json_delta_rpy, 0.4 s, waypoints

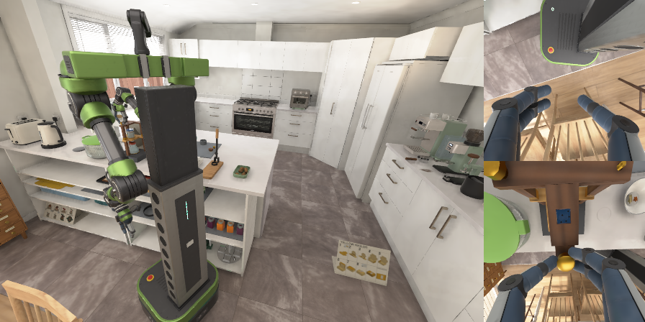R 770 -138 1225, -1 0 -100, -89 -46 1, 16, tips 0 -17 144, 12 14 145, -12 18 146. L 37 220 840, 0 0 -100, -100 0 0, 40, tips 0 29 145, 12 -28 146, -12 -28 146. Base. Camera -902 491 1675, 55 -71 -44, -78 -62 4

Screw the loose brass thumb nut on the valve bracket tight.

{"right": {"position": {"x": 0.2, "y": 0.9, "z": -1.9}, "rotation": {"roll": 0.0, "pitch": -0.5, "yaw": 20.6}, "grip": 0.19, "thumb": {"thumb_x": 0.0, "thumb_y": -4.1, "thumb_z": 0.5}, "index": {"index_x": 0.0, "index_y": 4.6, "index_z": 0.1}, "middle": {"middle_x": 0.0, "middle_y": 4.6, "middle_z": 0.2}}, "left": {"position": {"x": -0.3, "y": -0.2, "z": -0.1}, "rotation": {"roll": 0.1, "pitch": 0.0, "yaw": 0.0}, "thumb": {"thumb_x": 0.0, "thumb_y": 0.8, "thumb_z": 0.9}, "index": {"index_x": 0.0, "index_y": -0.3, "index_z": 0.6}, "middle": {"middle_x": 0.0, "middle_y": -0.3, "middle_z": 0.6}}, "base": {"forward": 0.2, "left": 0.3, "turn_left": 0.0}}
